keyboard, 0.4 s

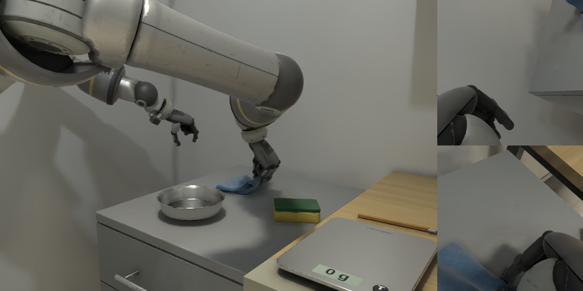R 107 289 974, -27 89 36, 83 40 -38, 0, tips 14 30 105, 18 42 105, 6 38 53, -8 36 47, -18 35 43. L -101 234 1190, 7 93 37, -95 18 -26, 24, tips 13 -14 105, 12 -65 105, 5 -37 63, -8 -34 56, -18 -32 50. Camera 1046, 0 20 98, 100 0 0

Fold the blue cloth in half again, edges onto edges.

R> d16 f12 s8 i1 j2 L> x1
